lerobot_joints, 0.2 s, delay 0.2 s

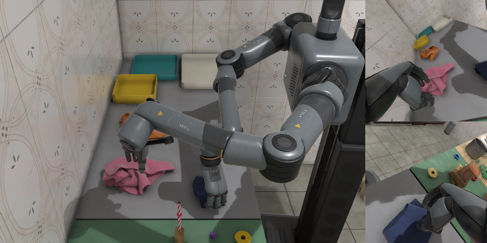R joints 78 -10 -83 71 78 -66 -18, 364 278 870, 15 -34 -93, -35 86 -37, 46, tips 17 14 124, 26 77 125, 6 77 125, -15 76 122. L joints 47 75 -42 92 112 -68 -50, 591 301 1002, 0 -1 -100, -34 94 -1, 36, tips 17 -21 123, 26 -73 125, 6 -73 125, -15 -73 121. Torso joints 686. Base. Camera 380 1099 1734, 8 -81 -58, -99 -10 0
{"right_j1.pos": 78.4, "right_j2.pos": -9.6, "right_j3.pos": -82.8, "right_j4.pos": 70.6, "right_j5.pos": 78.4, "right_j6.pos": -66.5, "right_j7.pos": -17.8, "right_grip.pos": 48, "right_thumb_x.pos": 16.9, "right_thumb_y.pos": 14.4, "right_thumb_z.pos": 124.1, "right_index_x.pos": 26.2, "right_index_y.pos": 76.8, "right_index_z.pos": 125.4, "right_middle_x.pos": 5.6, "right_middle_y.pos": 77.2, "right_middle_z.pos": 124.7, "right_ring_x.pos": -15.2, "right_ring_y.pos": 76.1, "right_ring_z.pos": 122.5, "left_j1.pos": 47.3, "left_j2.pos": 74.8, "left_j3.pos": -41.9, "left_j4.pos": 91.9, "left_j5.pos": 112.4, "left_j6.pos": -67.6, "left_j7.pos": -50.0, "left_grip.pos": 37, "left_thumb_x.pos": 16.7, "left_thumb_y.pos": -20.9, "left_thumb_z.pos": 123.3, "left_index_x.pos": 25.9, "left_index_y.pos": -73.0, "left_index_z.pos": 124.8, "left_middle_x.pos": 5.6, "left_middle_y.pos": -73.3, "left_middle_z.pos": 124.6, "left_ring_x.pos": -14.9, "left_ring_y.pos": -73.1, "left_ring_z.pos": 121.0, "t1.pos": 685.8, "forward.pos": 0.0, "left.pos": 0.0, "turn_left.pos": 0.0}

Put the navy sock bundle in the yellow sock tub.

{"right_j1.pos": 82.3, "right_j2.pos": -1.5, "right_j3.pos": -86.1, "right_j4.pos": 80.0, "right_j5.pos": 82.9, "right_j6.pos": -55.9, "right_j7.pos": -10.0, "right_grip.pos": 54, "right_thumb_x.pos": 16.8, "right_thumb_y.pos": 12.6, "right_thumb_z.pos": 123.8, "right_index_x.pos": 26.5, "right_index_y.pos": 80.5, "right_index_z.pos": 124.9, "right_middle_x.pos": 5.6, "right_middle_y.pos": 80.7, "right_middle_z.pos": 124.5, "right_ring_x.pos": -16.1, "right_ring_y.pos": 80.7, "right_ring_z.pos": 120.9, "left_j1.pos": 47.4, "left_j2.pos": 74.9, "left_j3.pos": -41.9, "left_j4.pos": 91.9, "left_j5.pos": 112.4, "left_j6.pos": -67.6, "left_j7.pos": -50.0, "left_grip.pos": 37, "left_thumb_x.pos": 16.7, "left_thumb_y.pos": -20.7, "left_thumb_z.pos": 123.3, "left_index_x.pos": 26.0, "left_index_y.pos": -72.4, "left_index_z.pos": 125.0, "left_middle_x.pos": 5.6, "left_middle_y.pos": -73.5, "left_middle_z.pos": 124.6, "left_ring_x.pos": -14.7, "left_ring_y.pos": -72.9, "left_ring_z.pos": 121.0, "t1.pos": 685.6, "forward.pos": 0.0, "left.pos": 0.0, "turn_left.pos": 0.0}
